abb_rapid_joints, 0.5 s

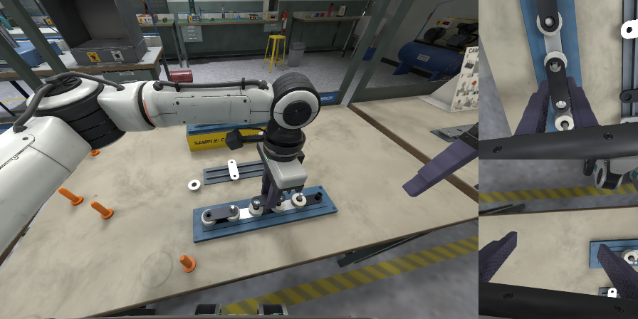R joints 111 84 -80 120 -72 115 -140, 315 -389 198, 0 0 -100, 0 100 0, 128. L joints 94 1 -87 94 94 -93 15, 363 -75 83, 0 0 -100, 98 20 0, 28. Torso joints 327. Base. Camera 150 0 447, 69 0 -72, 0 -100 0
T_ROB_R: MoveAbsJ [110.5,84.0,-79.6,119.6,-71.6,115.3,-140.0], vmax, fine, tool0;
T_ROB_R: g_MoveTo 128.0;
T_ROB_L: MoveAbsJ [93.7,0.9,-86.5,93.7,94.1,-93.1,14.8], vmax, fine, tool0;
T_ROB_L: g_MoveTo 28.1;
Set_torso [327.1];
Set_base [0.0,0.0,0.0];

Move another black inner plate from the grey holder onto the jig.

T_ROB_L: MoveAbsJ [91.9,0.8,-88.1,94.0,92.2,-91.6,15.2], vmax, fine, tool0;
T_ROB_L: g_MoveTo 17.0;
Set_base [0.0,0.1,0.0];
